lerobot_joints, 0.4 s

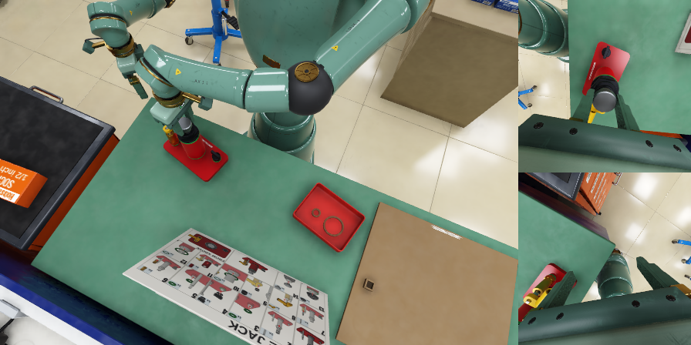R joints 21 35 -14 113 149 164 -10, 389 -310 132, 0 0 -100, -60 -80 0, 110. L joints 87 -2 -96 72 118 -100 21, 447 -67 184, 0 0 -100, 100 9 0, 37. Torso joints 460. Base. Camera 660 321 853, -30 -21 -93, -58 81 1
{"right_j1.pos": 21.3, "right_j2.pos": 35.0, "right_j3.pos": -14.1, "right_j4.pos": 113.2, "right_j5.pos": 148.8, "right_j6.pos": 164.1, "right_j7.pos": -9.8, "right_grip.pos": 100, "left_j1.pos": 87.5, "left_j2.pos": -2.3, "left_j3.pos": -96.2, "left_j4.pos": 72.2, "left_j5.pos": 117.8, "left_j6.pos": -99.8, "left_j7.pos": 20.7, "left_grip.pos": 34, "t1.pos": 459.8, "forward.pos": 0.0, "left.pos": 0.0, "turn_left.pos": 0.0}

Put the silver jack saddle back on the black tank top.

{"right_j1.pos": 21.3, "right_j2.pos": 35.1, "right_j3.pos": -14.1, "right_j4.pos": 113.2, "right_j5.pos": 148.8, "right_j6.pos": 164.2, "right_j7.pos": -9.8, "right_grip.pos": 100, "left_j1.pos": 87.4, "left_j2.pos": -2.2, "left_j3.pos": -96.3, "left_j4.pos": 72.5, "left_j5.pos": 117.6, "left_j6.pos": -99.7, "left_j7.pos": 20.8, "left_grip.pos": 57, "t1.pos": 459.7, "forward.pos": 0.0, "left.pos": 0.0, "turn_left.pos": 0.0}
